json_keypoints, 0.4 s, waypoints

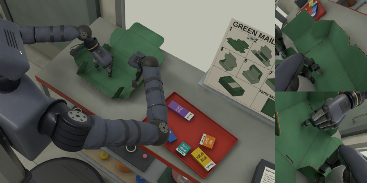R 607 -98 61, 43 -2 -90, 4 100 0, 0, tips 15 39 124, 17 50 125, 6 45 63, -10 42 57, -22 41 51. L 519 51 17, 1 -1 -100, -1 100 -1, 34, tips 15 -13 124, 16 -80 125, 6 -44 72, -10 -40 64, -21 -40 58. Base. Camera -230 -676 1370, 46 32 -83, 58 -81 1
{"right": {"points": [556.1, -96.0, 169.9, 607.0, -108.3, 61.4, 607.8, -88.4, 61.4], "thumb": [15.2, 38.8, 123.8], "index": [16.8, 50.4, 125.2], "middle": [6.3, 44.9, 62.9], "ring": [-10.2, 41.5, 56.8], "little": [-21.7, 41.4, 51.2]}, "left": {"points": [517.5, 52.1, 136.9, 518.7, 77.8, 16.6, 519.4, 23.4, 17.3], "thumb": [14.8, -12.6, 123.6], "index": [15.6, -80.2, 125.3], "middle": [6.2, -43.8, 72.4], "ring": [-9.7, -40.0, 64.4], "little": [-21.2, -39.8, 58.3]}, "base": [0.0, 0.0, 0.000]}

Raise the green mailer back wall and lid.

{"right": {"points": [522.9, -89.5, 172.4, 573.0, -101.6, 63.6, 573.9, -81.6, 63.6], "thumb": [19.1, 70.4, 107.6], "index": [23.6, 17.9, 105.6], "middle": [6.3, 44.9, 62.8], "ring": [-10.4, 41.6, 56.9], "little": [-21.5, 42.0, 50.5]}, "left": {"points": [516.6, 56.0, 112.9, 516.3, 81.8, -7.1, 516.9, 30.3, -7.1], "thumb": [14.7, -15.6, 124.6], "index": [15.5, -79.7, 125.8], "middle": [6.2, -43.8, 71.7], "ring": [-9.8, -40.0, 64.4], "little": [-20.8, -39.8, 58.0]}}
